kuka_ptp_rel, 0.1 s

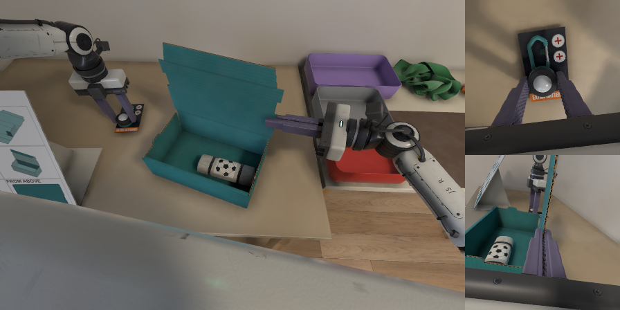R joints 29 35 -39 91 -63 50 -77, 491 -7 154, 16 97 -17, 99 -15 2, 2. L joints 93 54 -122 66 105 -64 25, 520 459 27, 0 0 -100, 27 -96 0, 48. Torso joints 369. Base. Head 12 58. Camera 137 14 543, 52 11 -85, 21 -98 0

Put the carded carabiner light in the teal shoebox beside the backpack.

R: GRIP(0.1)
L: PTP_REL {A1 1.15, A2 0.61, A3 0.38, A4 0.88, A5 -0.39, A6 -1.28, A7 0.35}
L: GRIP(44.2)
